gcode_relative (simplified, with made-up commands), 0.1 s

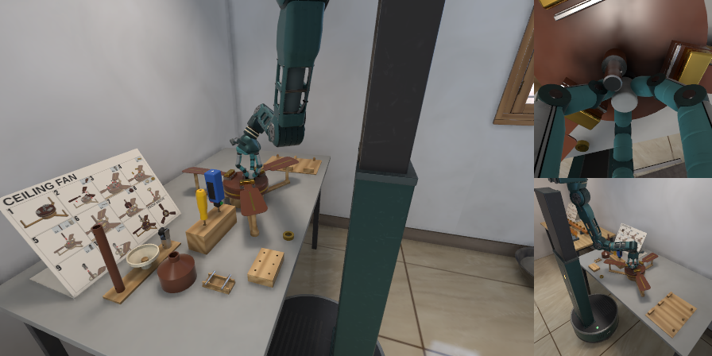R 342 -246 853, -2 0 -100, -75 -67 1, 18, tips 0 -15 151, 15 9 151, -16 9 151. Base. Camera -65 596 1249, 34 -85 -41, -93 -36 -3

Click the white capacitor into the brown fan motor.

G91 G1 X0.0 Y0.0 Z0.0 A0.0 B0.0 C0.0 S20.5
M100 (thumb) 0.0 -4.4 1.8
M100 (index) 5.1 3.3 2.3
M100 (middle) -5.0 3.3 2.3
